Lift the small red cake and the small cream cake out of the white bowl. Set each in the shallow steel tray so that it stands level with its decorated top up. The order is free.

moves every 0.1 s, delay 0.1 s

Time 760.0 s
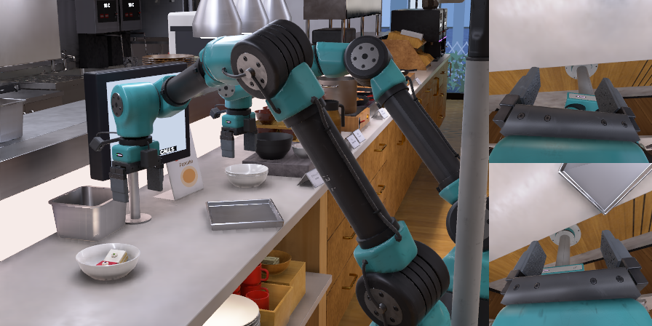C514 R493613725501600500558500582094 L439609605500600500558500581094

hold
R502499503 L499501501500499500500
R505496507 L498502504500497500497
R510492515 L497504508500493500500
R516488524 L495506512500488500497
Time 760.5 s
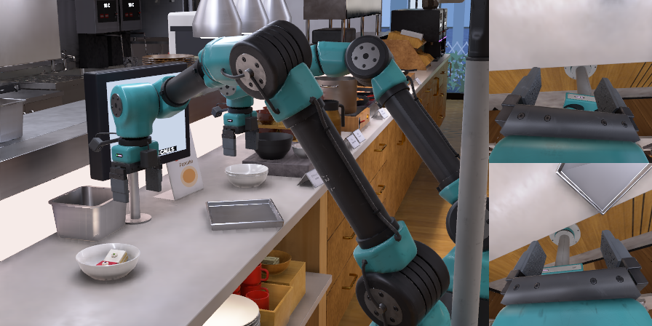C514 R495612727501600500558500582094 L439610606501600500556500583091

R521485532 L492507516500485499500
R524482537 L491508519500483499497
R525481539 L491509519499482500500
R526480539 L491509519499482500500
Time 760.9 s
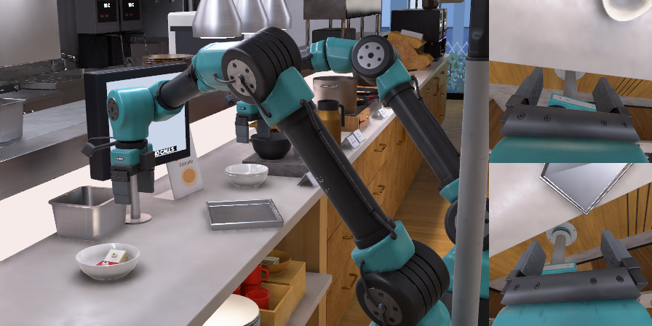C514 R504604741500600499558500582094 L436613613502600500535500594085

R527480540 L491510519500482500500
R526481538 L491509518500482500495
R526482538 L491509519500482499500
R525482538 L491509520500482499497
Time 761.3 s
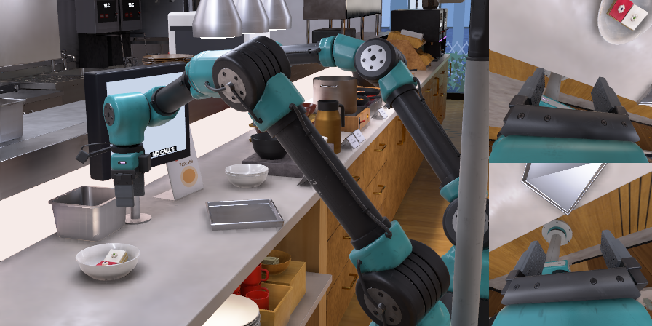C514 R516596758500600499558500582094 L432617621502600499507501600080

R522484534 L491509519499482500500
R519486528 L491510519499482500497
R513490520 L491511519499483500500
R508495513 L491511519499483500497
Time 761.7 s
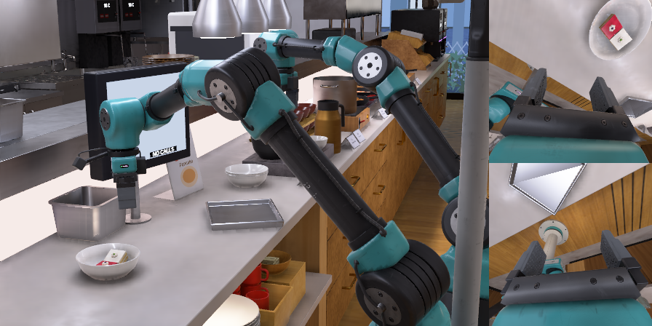C514 R526589771500600499558500582094 L428621630503600499480502598074

R505497507 L490511519500482500500
L491511518500482500500
L491512519499482500500
L491512519499482500495
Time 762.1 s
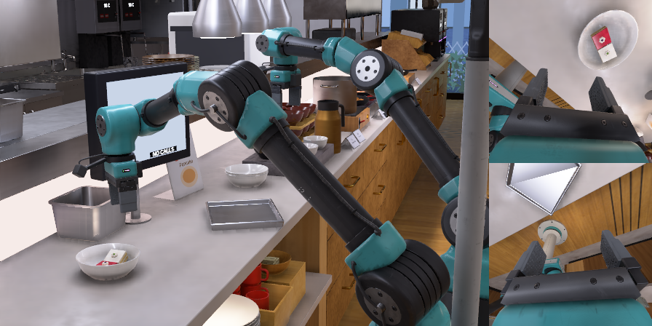C514 R528588774500600499558500582094 L425626639504600498454503589071

L491513519499482500500
L491513519499482500497
L491515520499482500500
L491516519500482500497
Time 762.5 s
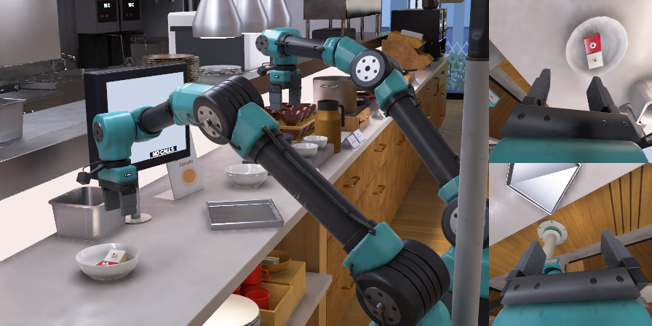C514 R528588774501600499558500582094 L421632647505600497431505572063

L491517518500483500500
L491520519499482500497
L492522519499482500500
L492525518499483500500
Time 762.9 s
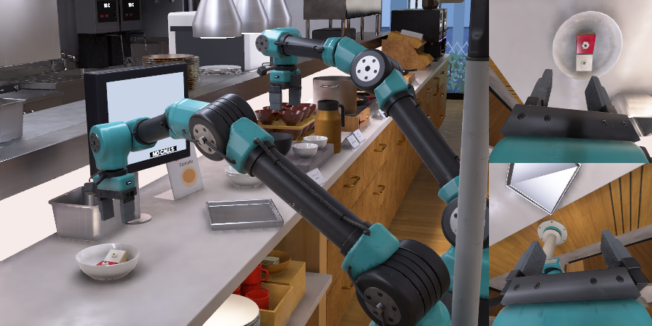C514 R528588774501600499558500582094 L417640656506600498414506551057

L492529515499485500500
L494531512499489500500
L497526507500494501500
L500518503500498501503
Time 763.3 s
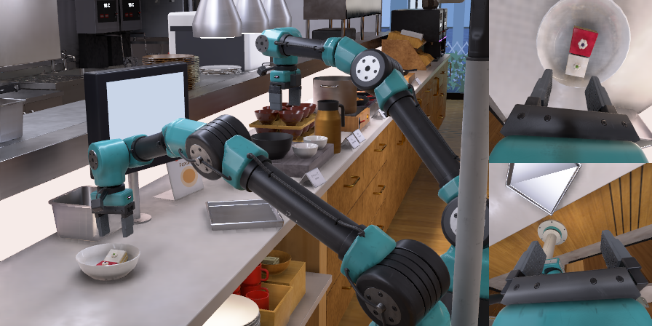C514 R528588774501600499558500582094 L415653662506600497406507532057

L500508500
L500504500500500500497
hold
hold
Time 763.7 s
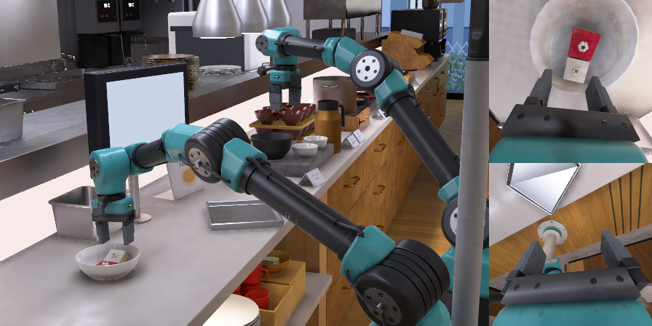C514 R528588774501600499558500582094 L415657662506600497405506531056

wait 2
L499502501500501501500
L498504501500501502500
L498506502500502502500
L498505501500502503500
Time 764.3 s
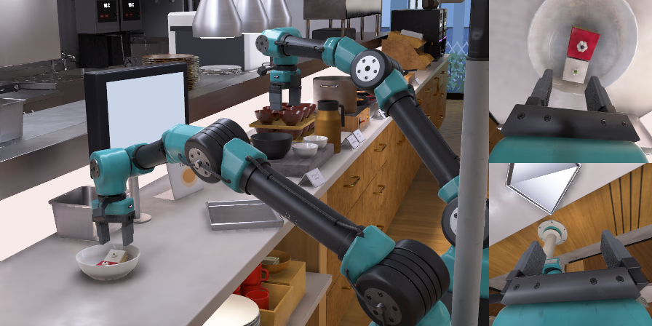C514 R528588774501600499558500582094 L414657662504600497405505532056

L498505501500501503500
L497504501500501503500
L497506502500501502500
L498506501500501502500
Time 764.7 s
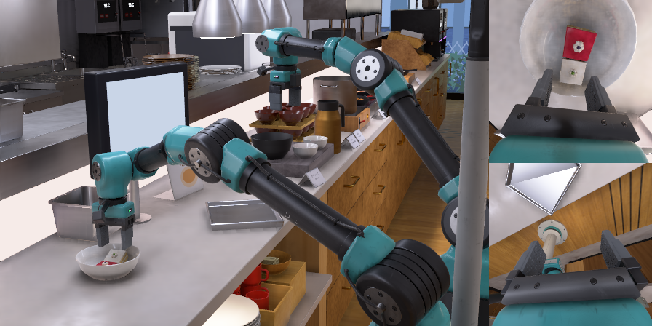C514 R528588774501600499558500582094 L413660663500600497406501534056

L499506501500501502500
L499505501
L499505500
L499505500
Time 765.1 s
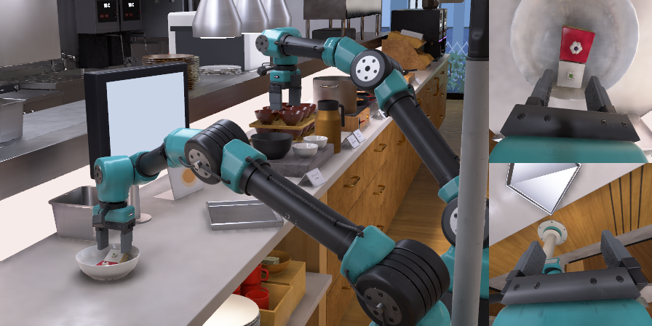C514 R528588774501600499558500582094 L413662663498600497407499536056

L500505500
L500505500
L500505500
L500506500
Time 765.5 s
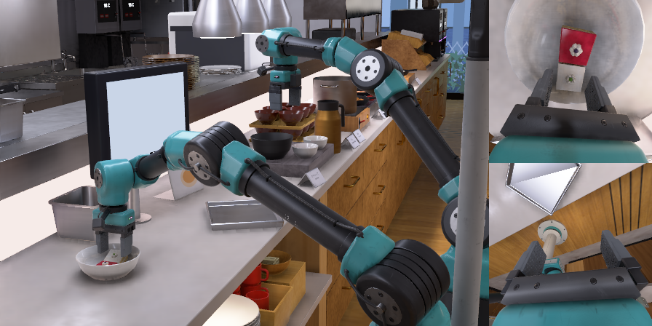C514 R528588774501600499558500582094 L413664663498600497407499536056

L500506499
L499505499
L499505500
L500505500
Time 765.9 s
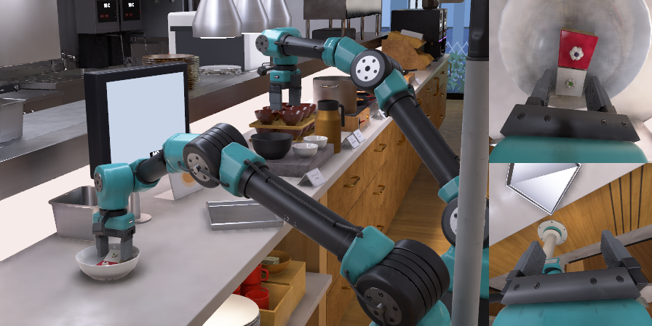C514 R528588774501600499558500582094 L413667663498600497407499536056

L500503500
L500501500
L500501500500500500485
L500500500
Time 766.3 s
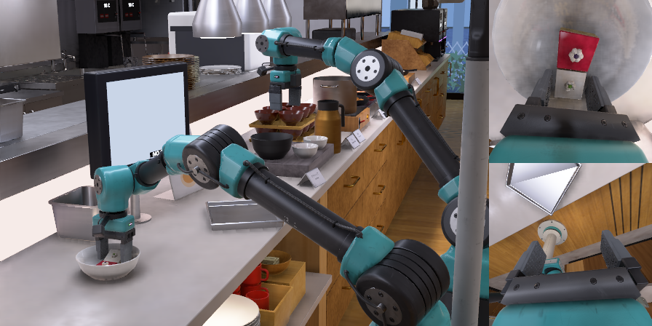C514 R528588774501600499558500582094 L413668663498600497407499536056

hold
hold
hold
hold
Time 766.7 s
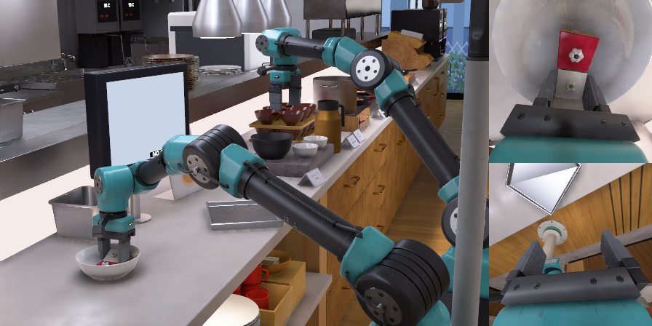C514 R528588774501600499558500582094 L413668663498600497407499536044

L500494501500500500497
L501485502
L502472503500501500500
L504462506500502500500
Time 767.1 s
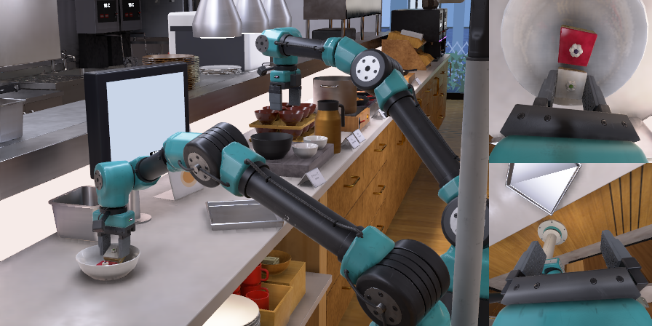C514 R528588774501600499558500582094 L413664664498600497407499536044

L510459513501507500500
L517465520502513500500
L521475523502517500500
L522484523502518500500
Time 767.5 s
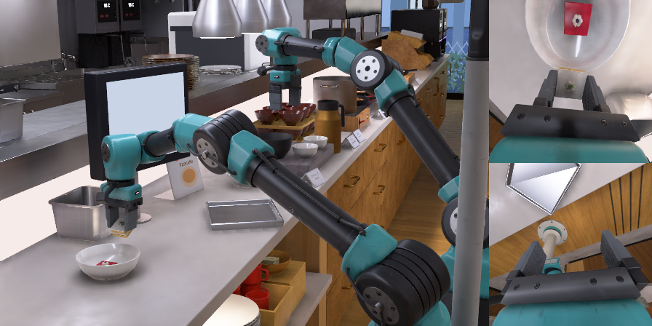C514 R528588774501600499558500582094 L418648670497600500413498548044

L522490523503518501500
L521493522503518501500
L522495522502518501500
L522497522502518501500
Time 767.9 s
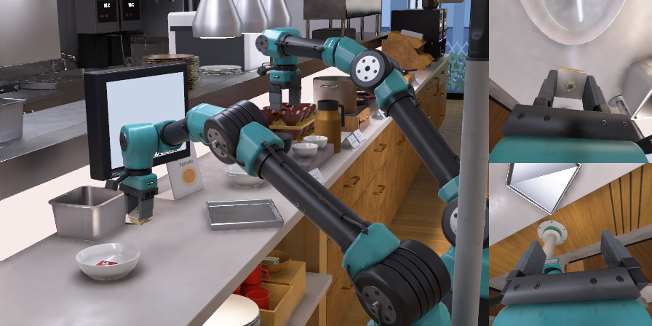C514 R528588774501600499558500582094 L428643680497600504429495571044

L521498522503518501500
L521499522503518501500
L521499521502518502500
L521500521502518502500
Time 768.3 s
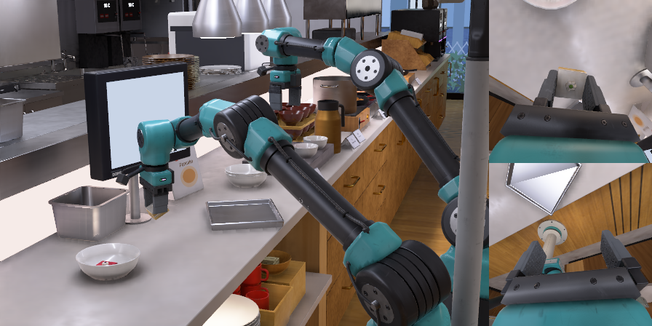C514 R528588774501600499558500582094 L438643689497600509452490587044

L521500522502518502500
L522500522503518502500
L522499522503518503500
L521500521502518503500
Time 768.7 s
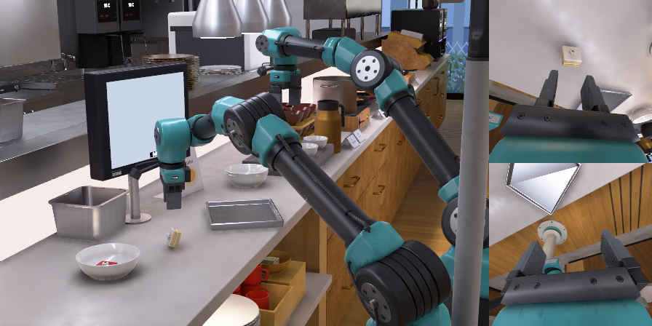C514 R528588774501600499558500582094 L448643698497599514477486596041

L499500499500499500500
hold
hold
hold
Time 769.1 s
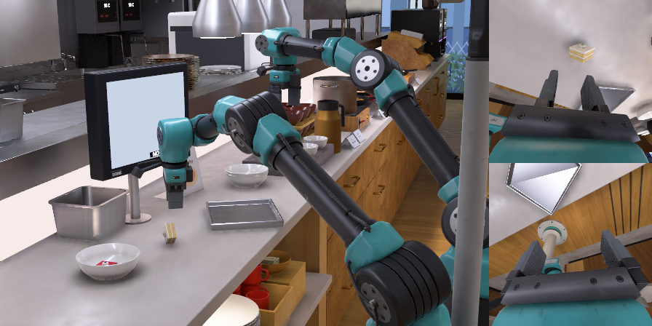C514 R528588774501600499558500582094 L448642699496599515480485597041

hold
L499505501499499499504
L497511503497497498514
L494521507494495498500
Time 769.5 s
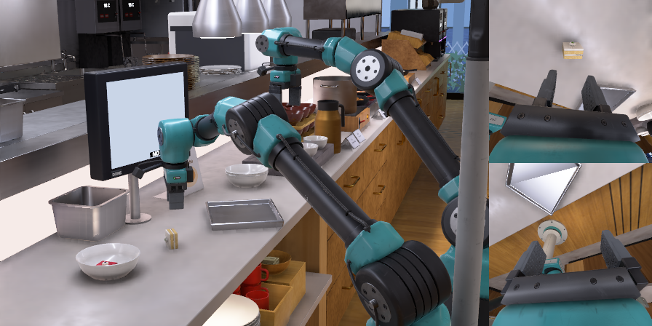C514 R528588774501600499558500582094 L448644699497599513479486597049

L492528509492493497508
L492532508492493497500
L493530507494494498500
L496523505496496499500
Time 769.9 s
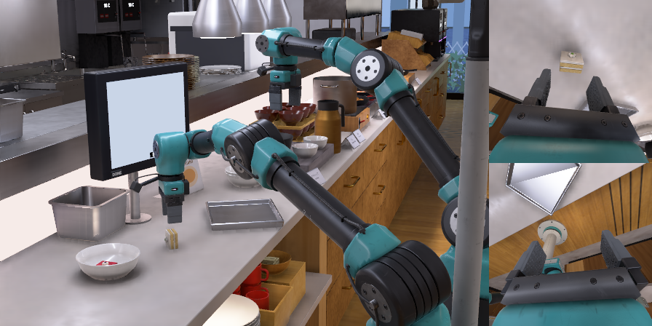C514 R528588774501600499558500582094 L445656703500600502469498595062

L498514502
L499506500
hold
hold
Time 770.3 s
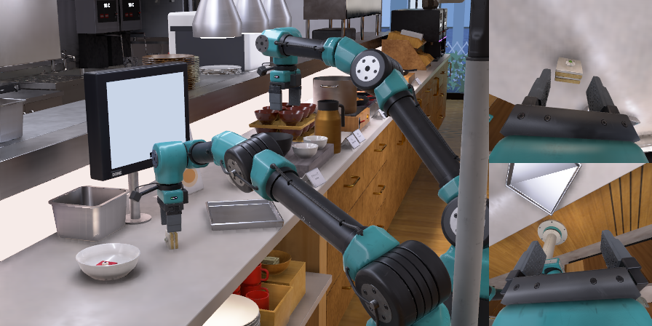C514 R528588774501600499558500582094 L445661704500600500467500594062

hold
L500500500
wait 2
L500501500
L500503499
L500505498
L500505498
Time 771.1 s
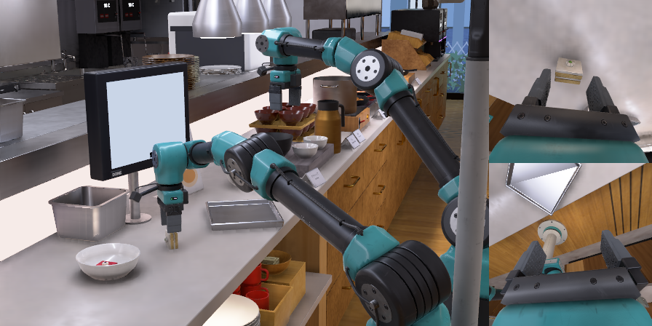C514 R528588774501600499558500582094 L445662704500600500467500594062

L500505498
L500505498
L500505499
L500506500
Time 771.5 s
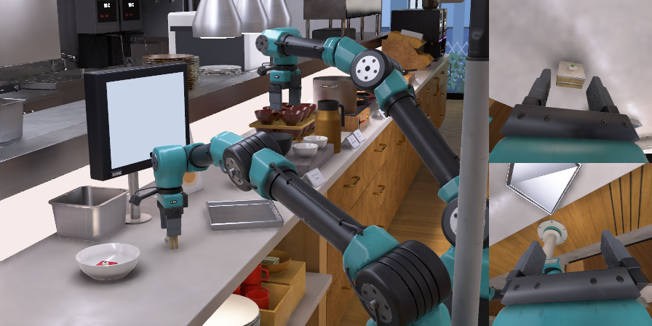C514 R528588774501600499558500582094 L444664703500600500467500594062

L500506500
L500505500
L500504500
L500505500
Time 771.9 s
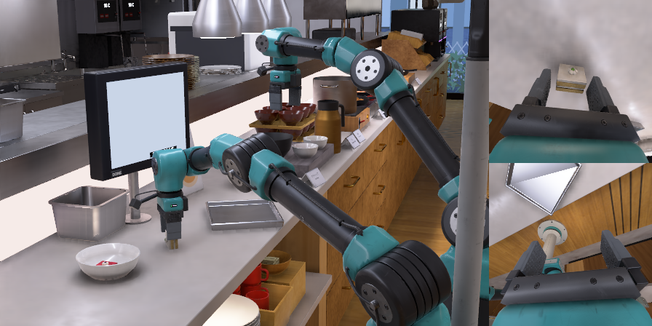C514 R528588774501600499558500582094 L444666702500600500467500594062

L500506500
L500506500
L500505500
L500505500
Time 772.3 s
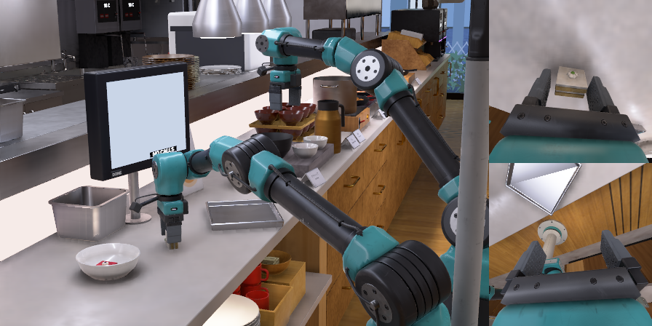C514 R528588774501600499558500582094 L444669702500600500467500594062

L500505500
L500505500
L500504500
L500503500
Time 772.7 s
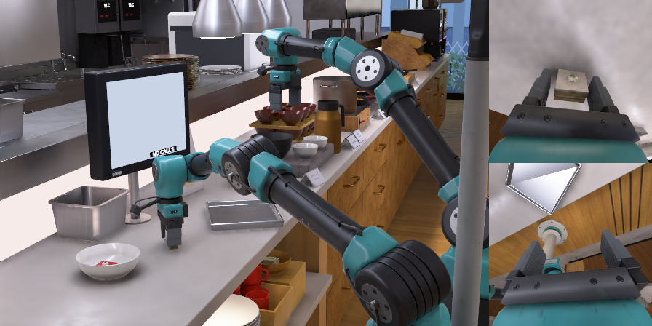C514 R528588774501600499558500582094 L444671702500600500467500594062

hold
L500500500500500500479
hold
hold
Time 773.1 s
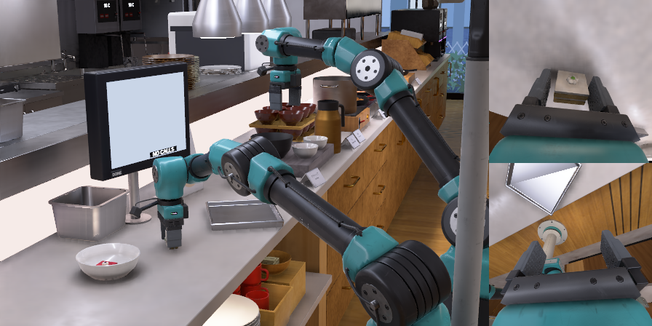C514 R528588774501600499558500582094 L444672702500600500467500594058

hold
hold
hold
L500495500500500500496
L502489501
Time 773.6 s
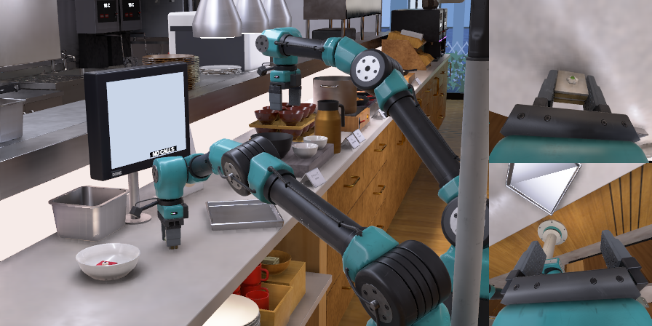C514 R528588774501600499558500582094 L444671702500600500467500594044

L513484504500499500500
L525484508500498500500
L537488512500497500500
L543496514500496500500
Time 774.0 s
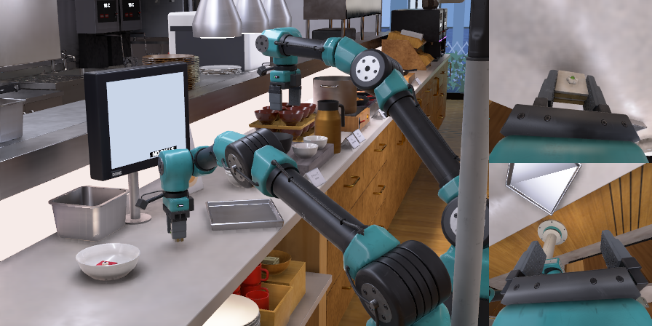C514 R528588774501600499558500582094 L450666704500600500466500594043

L546499515500496500500
L543501514500497500500
L536505512500497500500
L527509509
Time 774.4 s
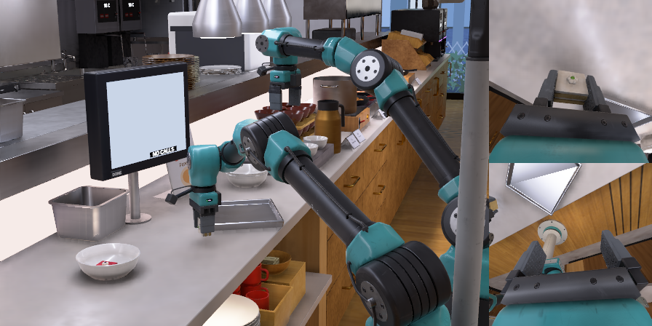C514 R528588774501600499558500582094 L469665710500600500461500592043

L516510505500499499500
L506509502
L501506500
hold
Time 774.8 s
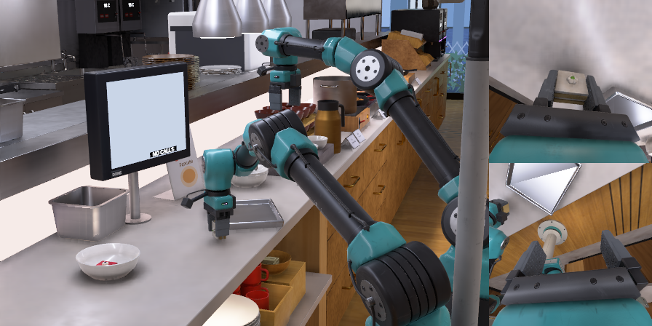C514 R528588774501600499558500582094 L477669712500600500459500591043

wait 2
L500500500
L500502500
L500503500
L500504500
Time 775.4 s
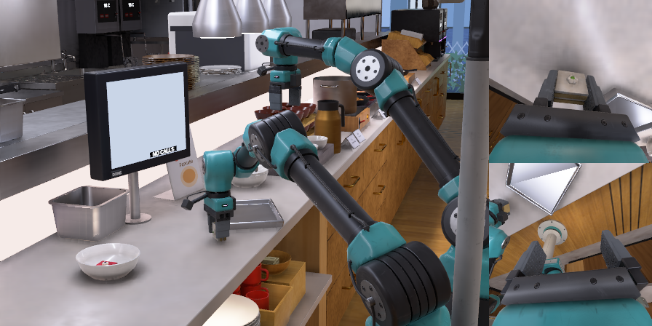C514 R528588774501600499558500582094 L477670712500600500459500591043

L500503500
L500503500
L500503500
L500504501
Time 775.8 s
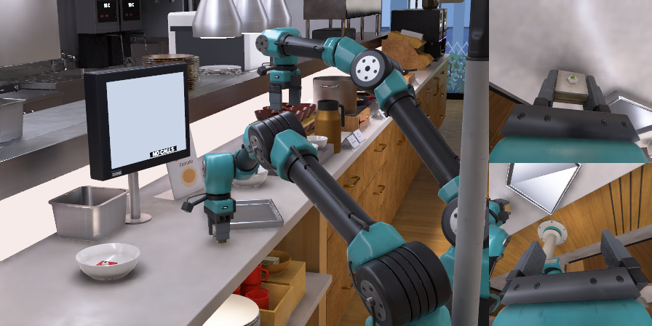C514 R528588774501600499558500582094 L477671712500600500459500591043

L500500500
hold
hold
hold
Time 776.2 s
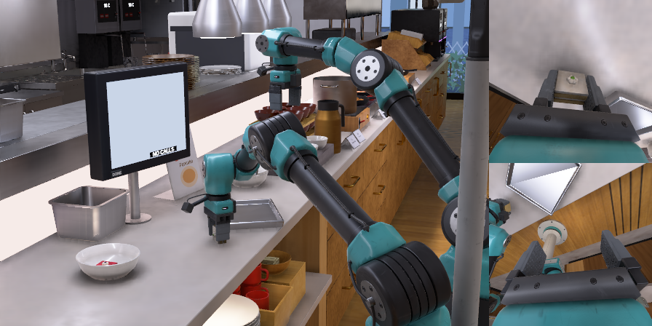C514 R528588774501600499558500582094 L477671712500600500459500591043

hold
hold
L500500500500500500518
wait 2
L499500501
hold
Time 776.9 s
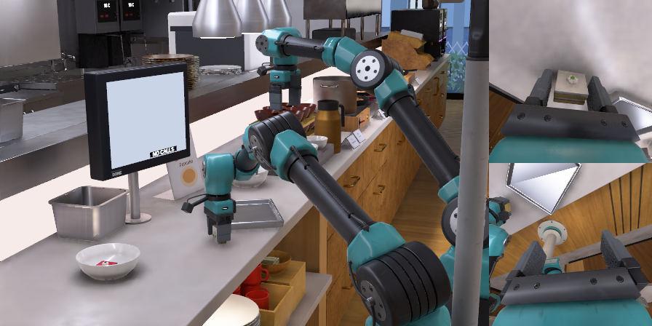C514 R528588774501600499558500582094 L477671712500600500459500591061

L500500500501500499500
L500499500502500496500
L500499500504500492500
L500499499506500488500
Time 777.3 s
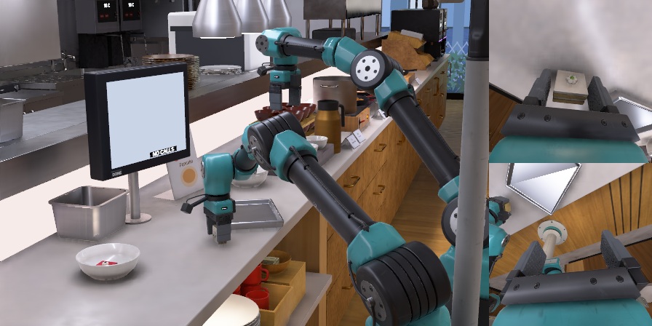C514 R528588774501600499558500582094 L477671712503600501459500591061

L499498499508500485500
L499498500508500484500
L499498500508500483500
L499498500509500482500
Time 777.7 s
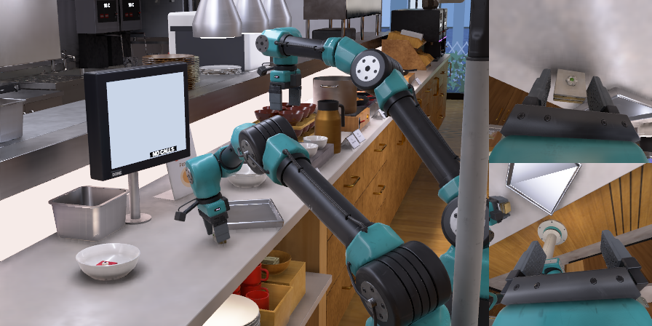C514 R528588774500600499558500582094 L477671712524597511459500591061

L499498499509500483500
L499499499508500483500
L499499499508500482500
L498499499509500482500
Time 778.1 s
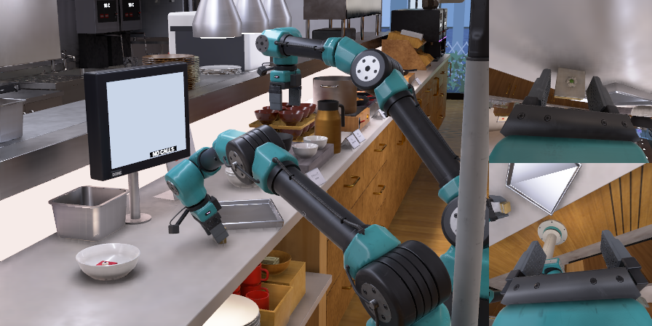C514 R528588774500600499558500582094 L477670712547585522458500591061

L498499499509500483500
L498500499508501483500
L498499499507501484500
L499500499506500487500
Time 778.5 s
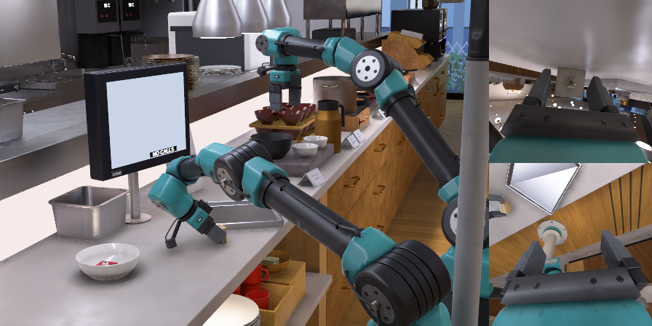C514 R528588774500600499558500582094 L476669711568567531459500591061

L499499499504500491500
L499500500503500495500
hold
L500501500500500499500
